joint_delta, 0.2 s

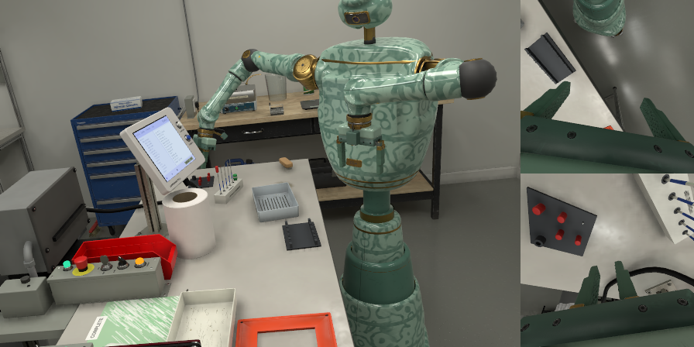R joints 42 103 -86 87 125 -32 -13, 266 -667 115, 34 -4 -94, 15 99 1, 25. L joints 106 40 -102 130 -113 96 -121, 321 134 273, 0 0 -100, 0 100 0, 110. Torso joints 488. Base. Camera 1387 790 769, -66 -66 -37, -67 73 -11

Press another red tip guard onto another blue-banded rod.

R547438406360669495308500 L500500500499500500499500 B500500500
